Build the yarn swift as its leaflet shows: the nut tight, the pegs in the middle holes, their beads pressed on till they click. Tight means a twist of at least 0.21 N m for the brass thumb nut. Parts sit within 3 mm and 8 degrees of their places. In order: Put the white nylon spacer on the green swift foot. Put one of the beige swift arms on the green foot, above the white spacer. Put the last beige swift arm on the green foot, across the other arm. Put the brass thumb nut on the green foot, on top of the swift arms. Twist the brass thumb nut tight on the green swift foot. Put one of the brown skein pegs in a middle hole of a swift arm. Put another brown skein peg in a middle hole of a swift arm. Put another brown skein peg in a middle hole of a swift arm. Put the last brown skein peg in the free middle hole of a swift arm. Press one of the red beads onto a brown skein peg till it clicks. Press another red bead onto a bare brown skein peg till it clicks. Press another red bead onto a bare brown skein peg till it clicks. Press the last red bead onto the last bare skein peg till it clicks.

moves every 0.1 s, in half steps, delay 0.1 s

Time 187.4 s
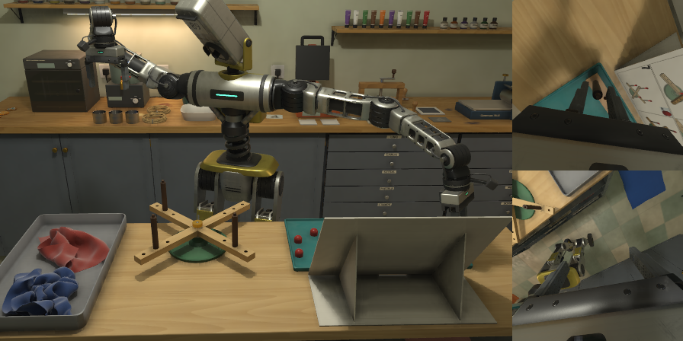C524 R383590619500600500403500525110e362567679 L645666526518597483433500426033e602601599

L500532500
L500518500
hold
L500500500
L500500500500500500467
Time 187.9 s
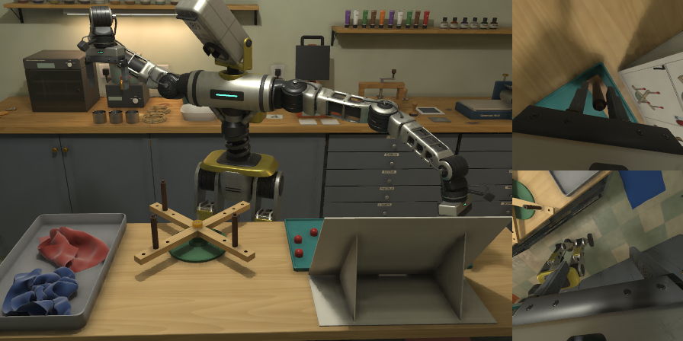C524 R383590618500600500403500525110e362567679 L645673526518597483433500426033e601603597

hold
hold
hold
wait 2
L500472500
L496446501
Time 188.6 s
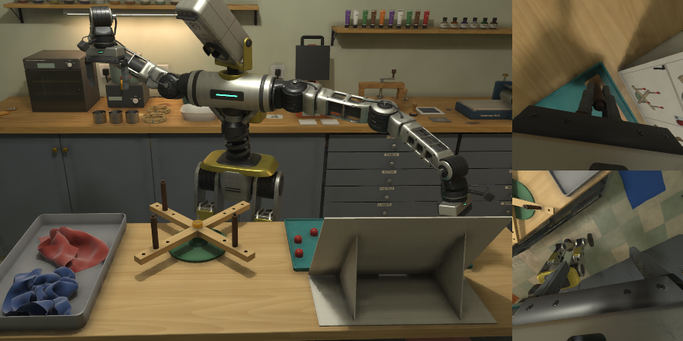C524 R383590619500600500403500525110e362567679 L645673526518597483433500426015e601603597

L479436507500502500500
L457444510
L429460518501506501500
L407476525501508501500
L397484529500508500500
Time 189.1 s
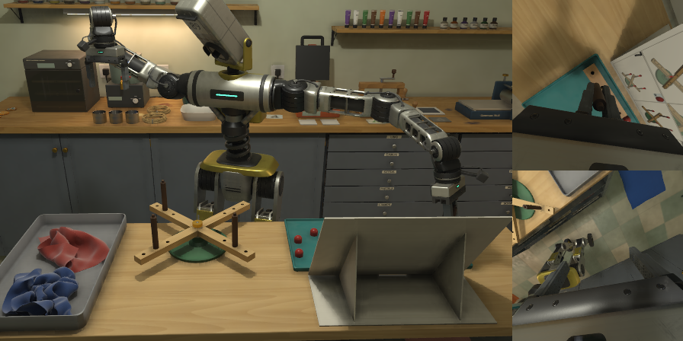C524 R383590619500600500403500525110e362567679 L636660528518597483431500428015e606598607

L393488530501508501500
L392490528501508501500
L393492527501508501500
L393494530501508501500
L392496528501508501500e503502506
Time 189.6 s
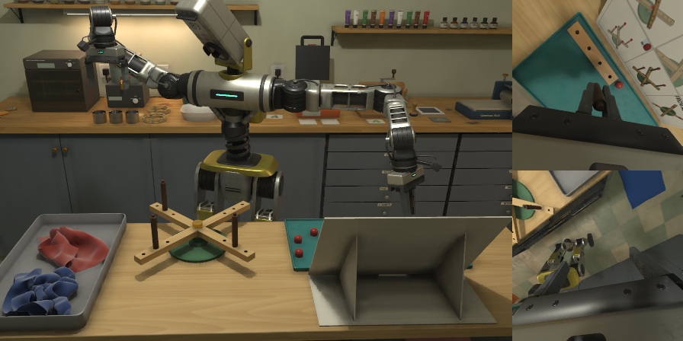C524 R383590619500600500403500525110e362567679 L608656536517597481426500433015e608594617

L393496527501508501500e503508500
L393496527501508501500
L392496528501508501500
L392498528501508501500
L392500526501508501500
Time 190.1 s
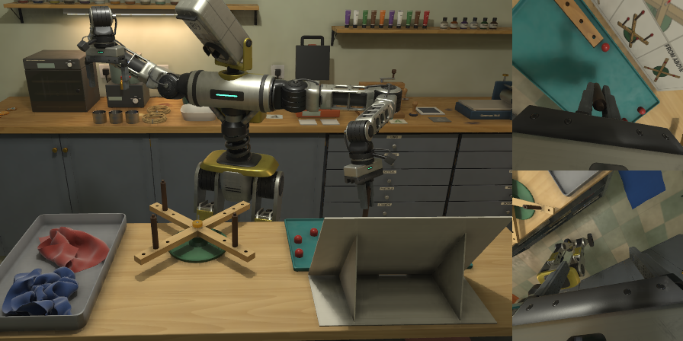C524 R383590619500600500403500525110e362567679 L580654544516597480421500438015e608595616

L393500524501508501500
L393498521500508500500
L392498517500508500500
L391500516500508500500
L391500516501508501500e453516412
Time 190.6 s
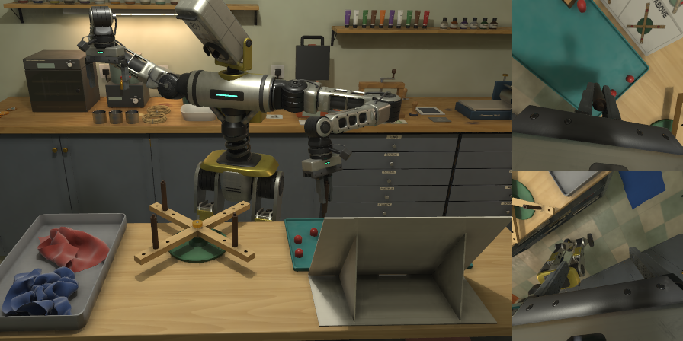C524 R383590619500600500403500525110e362567679 L551654550514597479417500444015e603599601

L392500514501508501500
L392498514500508500500
L392500520500508500500
L393500524500510500500
L396500530501510501500
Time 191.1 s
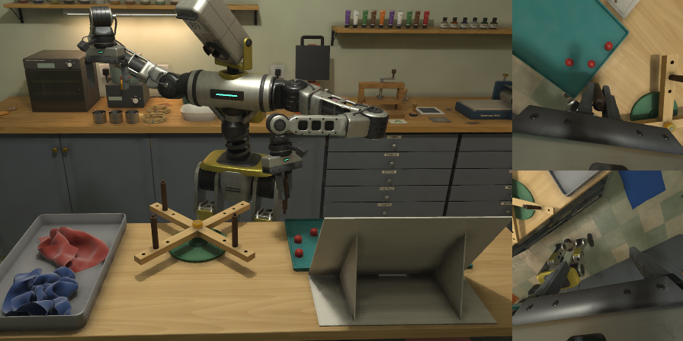C524 R383590618500600500403500525110e362567679 L522654554513597479413501450015e587604578

L397500534500508503500e404496437
L403500540499506501500e404476442
L411500540500506500500e405466452
L425500538501506501500e415476468
L441498531501506501500e431490480
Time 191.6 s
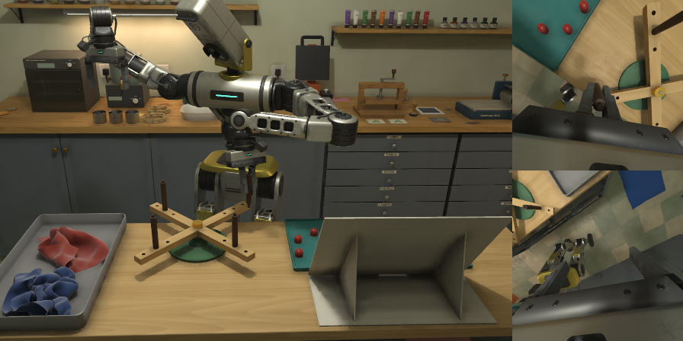C524 R383590619500600500403500525110e363567679 L494654565511597478410500457015e556601560

L460500522e455496488
L474500513500502500500e470494492
L487500507500502500500e483494497
L496500501e496494498
Le500496500
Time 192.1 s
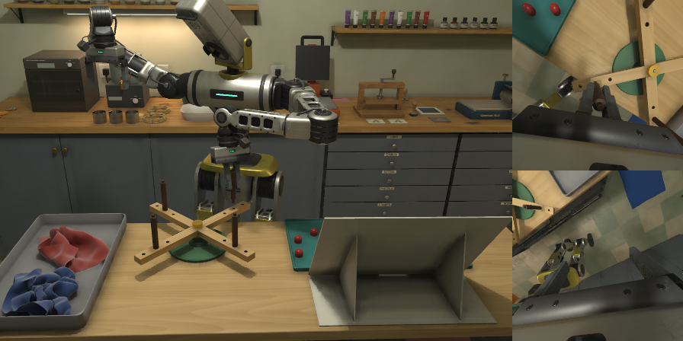C524 R383590619500600500403500525110e362567679 L486654569510597477408500460015e549600558

hold
hold
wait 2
L500502500
L500506500
L501510501
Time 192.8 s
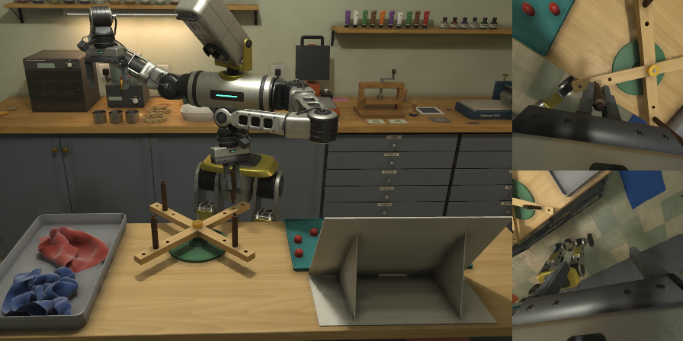C524 R383590619500600500403500525110e363567679 L486654569510597478408500460015e549599558

L503512500
L501512499
L501512499
L500512500
L501512501
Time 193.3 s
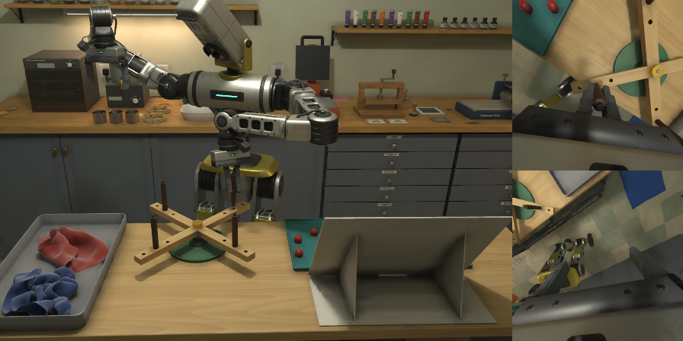C524 R383590619500600500403500525110e363567679 L486657569510597478408500460015e549601558

L500512500
L500512500
L500512500
L500512500
L500510500
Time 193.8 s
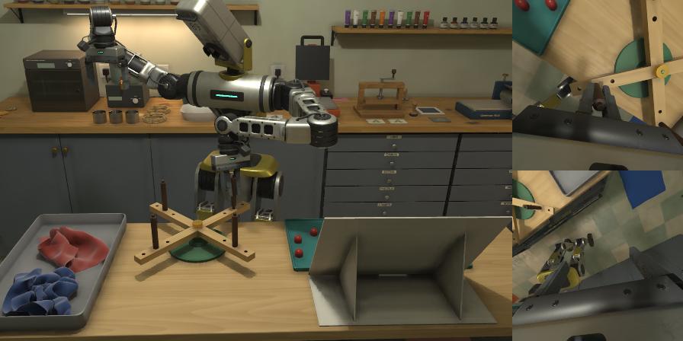C524 R383590619500600500403500525110e363567679 L486660569510597478408500460015e549603558

L500512500
L500512500
L500510500
hold
hold
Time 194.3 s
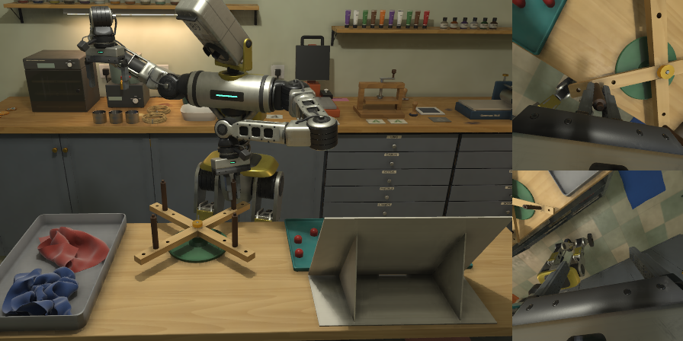C524 R383590619500600500403500525110e363567679 L486663569510597478408500460015e549604558

L500500500
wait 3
L500500500500500500514
L500500500500500500513
hold
hold
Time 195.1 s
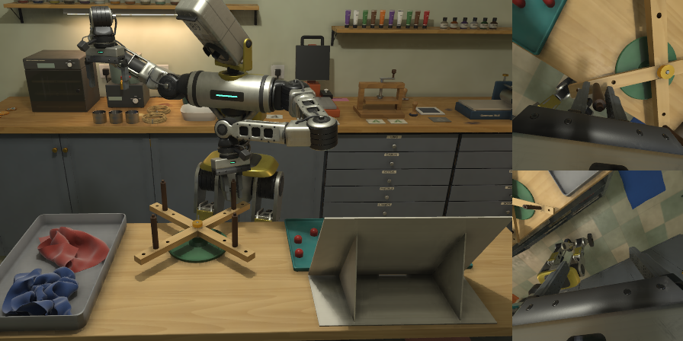C524 R383590619500600500403500525110e363567679 L486663569510597478408500460028e549604558

L500492500
L500470500
L500444500
L500424500e500452497
L503420497e504434502
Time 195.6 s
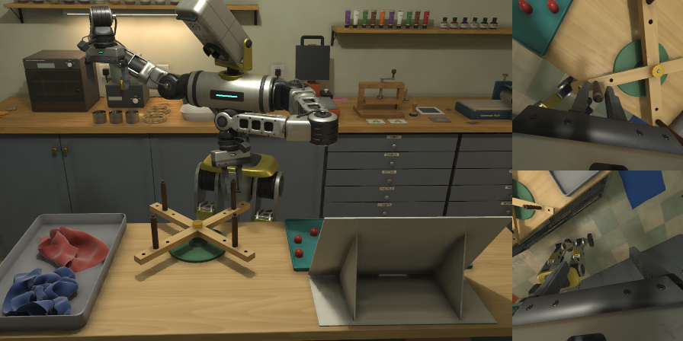C524 R383590619500600500403500525110e363567679 L486655569510597477408500460028e549601558

L513432493501500501500e518440508
L530458485504498502505
L557496470507496502500
L579526461508496503500
L590536458510496504500
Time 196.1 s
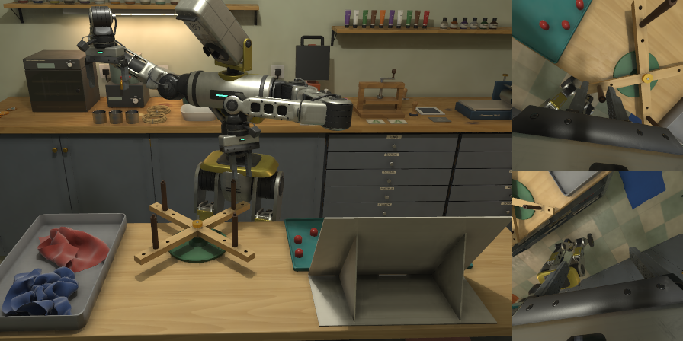C524 R383590619500600500403500525110e363567679 L495644564509598481409500458033e558591560

L592534460510496504500
L593532464510496504500
L593530464510496504500
L596528464510496504500
L596526464510496504500
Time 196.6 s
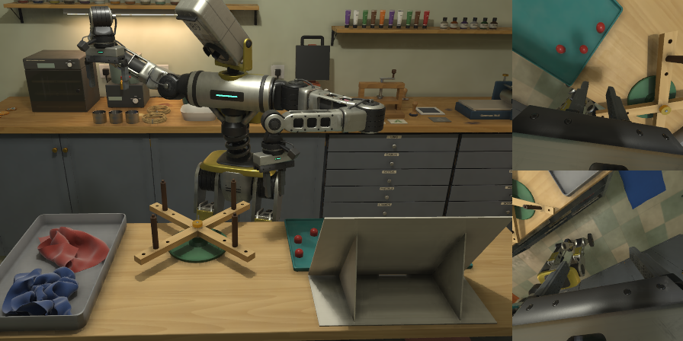C524 R383590619500600500403500525110e363567679 L522654553504600492411500455033e589598579

L596524464510496504500
L596524461510496504500
L596524461510496504500
L594524460508496506500
L593524461508498506500
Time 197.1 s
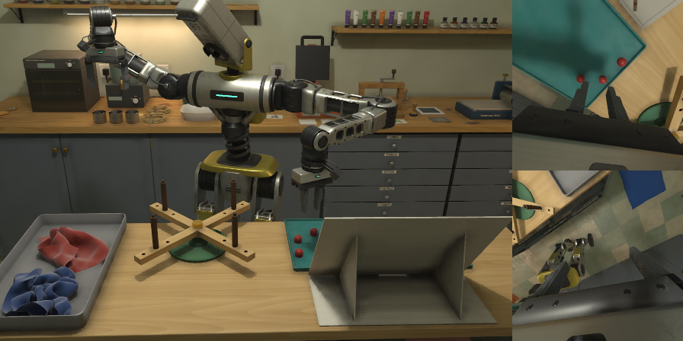C524 R383590619500600500403500525110e363567679 L545660544500600500412500452033e598599591

L593524461508498503500
L593524461508496503500
L594524460510496504500e500498497
L594526460508496506500e493500487
L592526460508496506500e488504478
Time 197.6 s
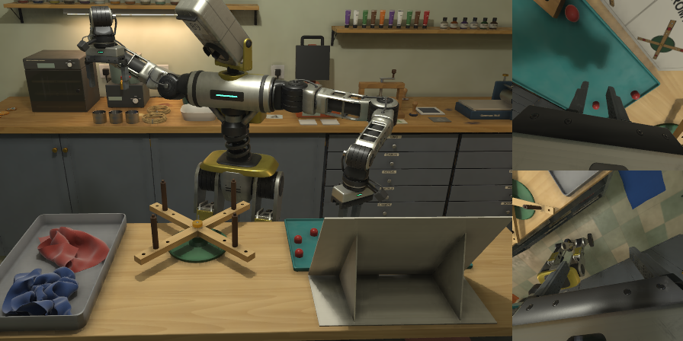C524 R383589619500600500403500525110e363567679 L571666534495599509414500449033e600600595

L587528464508496503500
L579524467508496503500
L567520472506498503500
L553516477503498503500
L536512485503498500500
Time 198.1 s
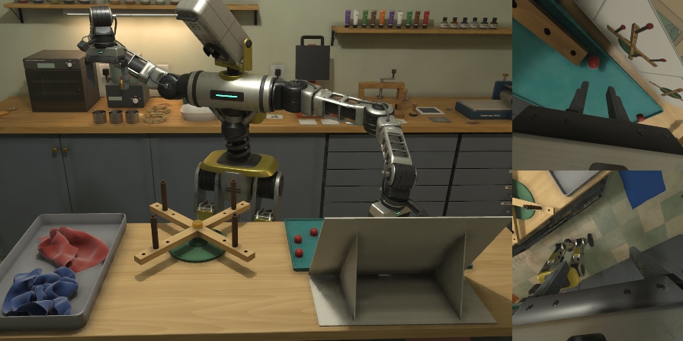C524 R383590618500600500403500525110e363567679 L591672525490598516416500447033e595602587

L521506491503500500500
hold
hold
L500500500
hold
hold
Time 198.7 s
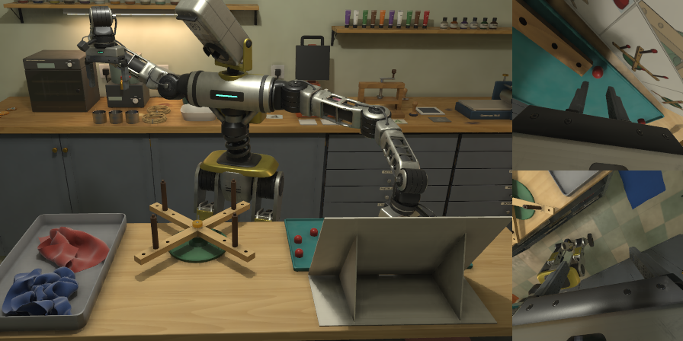C524 R383590619500600500403500525110e363567679 L595674523489598517416500446033e592604584

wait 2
L503520500
L506538500
L503546500
L503544500
L500538500
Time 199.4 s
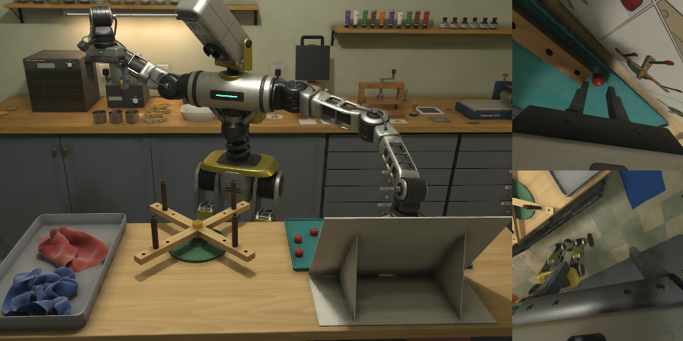C524 R383590618500600500403500525110e363567679 L596681523489598517416500446033e591606582

L500528500
L501532501500500500500
L501532501501500501466
hold
hold
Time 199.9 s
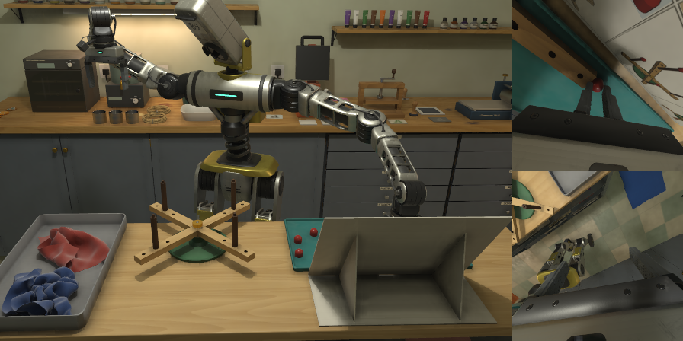C524 R383590619500600500403500525110e362567679 L597682523491598517416501445009e590608581

hold
hold
hold
L502506496500500500500
hold
hold
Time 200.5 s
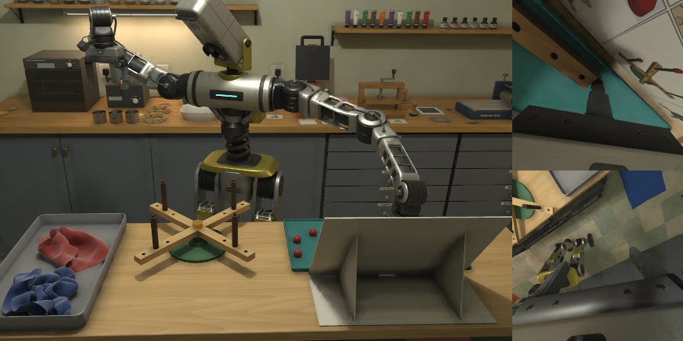C524 R383590619500600500403500525110e363568679 L597682523490598517416501446000e590608581

hold
L501506499500500500500
L501506499
hold
L500500500
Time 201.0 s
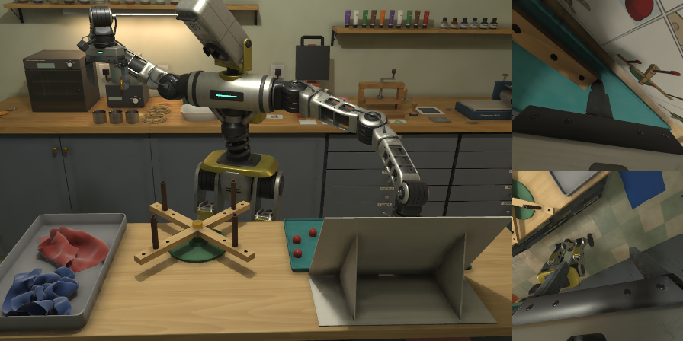C524 R383590619500600500403500525110e363567679 L597682523490598517416501445000e589608581

hold
hold
hold
hold
L500502500500500500536
hold
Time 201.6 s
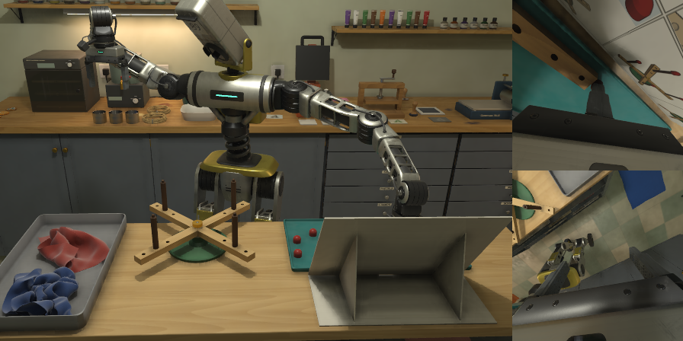C524 R383589619500600500403500525110e363567679 L597682523490598517416501445000e590608581

hold
L500500500
L497494500
L493486504499502501500
L493476504499498501500
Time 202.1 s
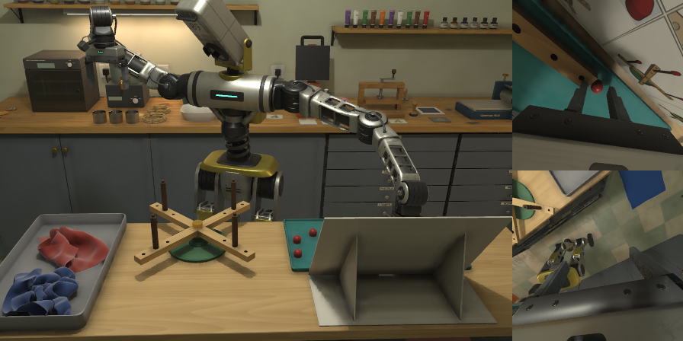C524 R383589619500600500403500525110e363567679 L597682523490598517416501445036e590607581

L496464501500490500500
L497464500500480500500
L500478500500472500500
L500492500501466501505
L499498499501466501500
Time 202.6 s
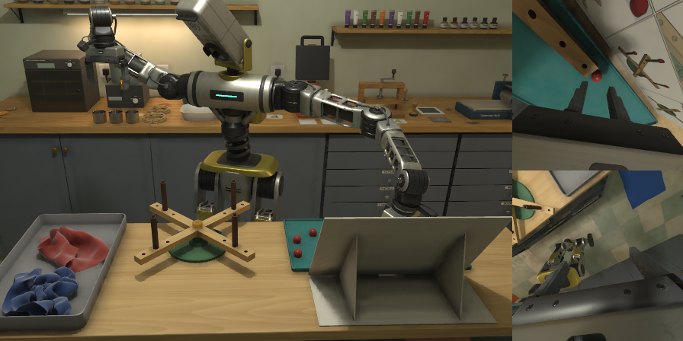C524 R383590619500600500403500525110e363567679 L596674523488598515424500435036e593604585

L499498499500466500500
L500498500500468500497
L500498500500474500500
L500500500500478500500
L499500499500484500500
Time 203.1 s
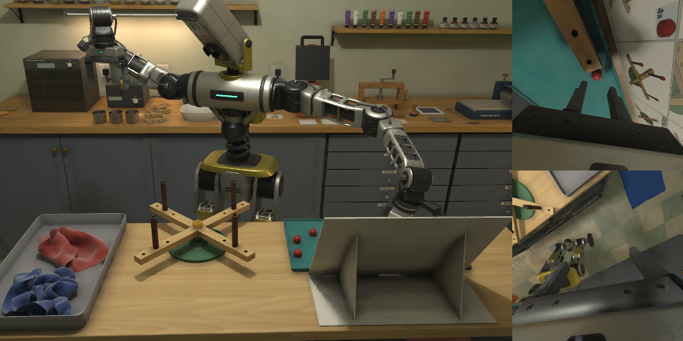C524 R383590619500600500403500525110e363567679 L596674523483598511446500416038e595604586

L500500500500488500500
hold
hold
hold
hold
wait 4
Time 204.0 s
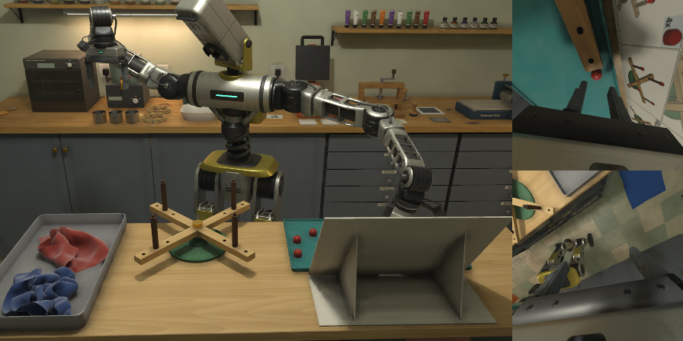C524 R383590619500600500403500525110e363567679 L596674523482598510454500411038e595604587

L498518504
L498536507
L500546508
L500544506
L500538503
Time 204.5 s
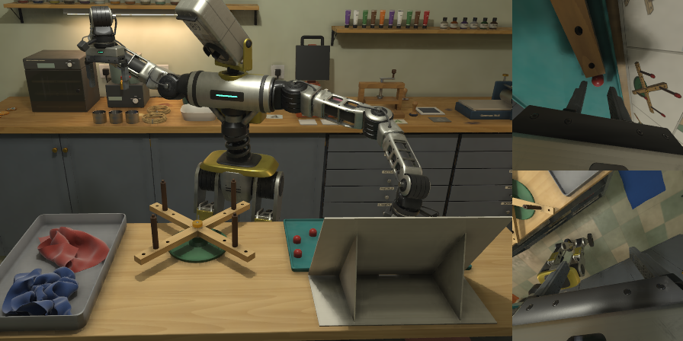C524 R383590619500600500403500525110e363567679 L596681524482598510454501411038e595606587

L500528500
L501530501500500500500
L501532501500500500462
hold
hold
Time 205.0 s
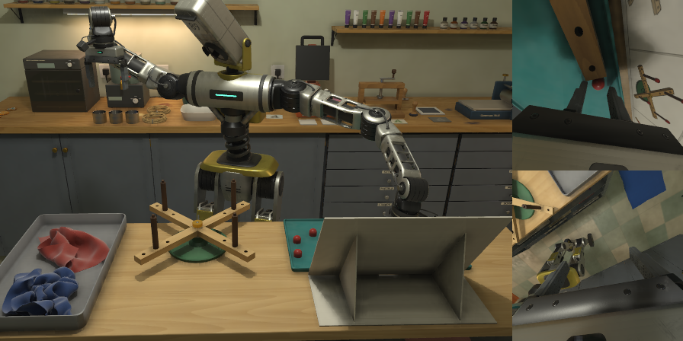C524 R383590619500600500403500525110e362567679 L596682525484598510455502411022e594607586

L496530498
hold
hold
L493536501501502501500
hold
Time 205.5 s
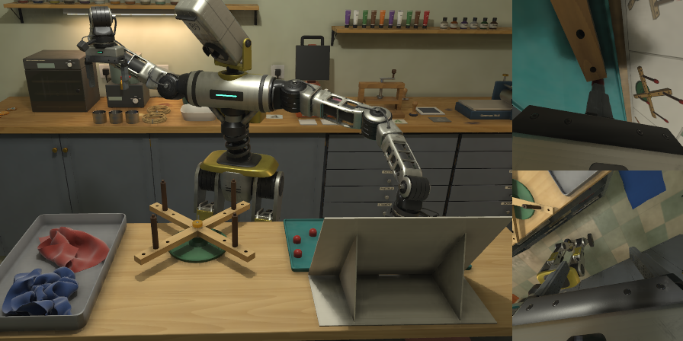C524 R383590619500600500403500525110e363567679 L596682524483598508455500411000e595607587

hold
hold
L502506496500500500500
hold
L502506496
hold
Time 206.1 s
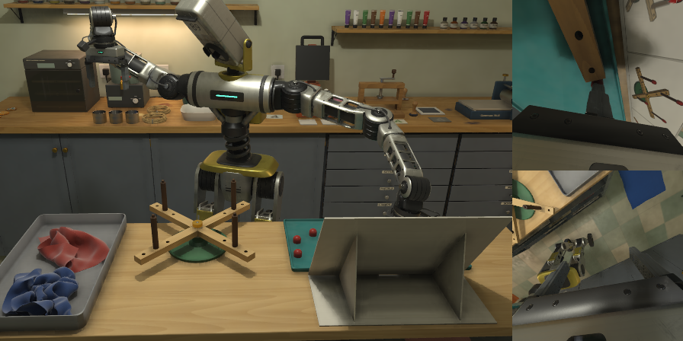C524 R383590619500600500403500525110e363567679 L597682524483598508455499411000e595606588

L500500500
hold
hold
hold
hold
L500502500500500500536
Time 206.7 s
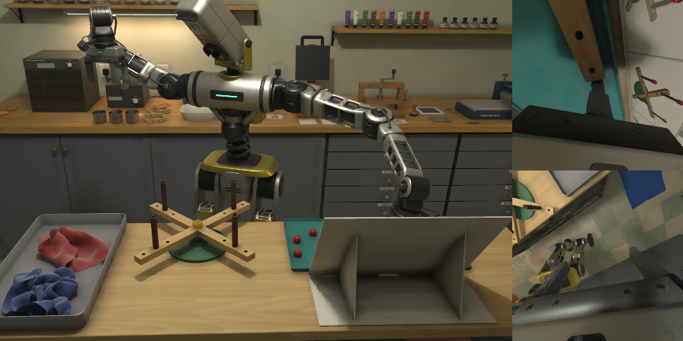C524 R383589619500600500403500525110e363567679 L597682524483598508455499411000e595606588

hold
hold
hold
L497496500501502501500
L494488503
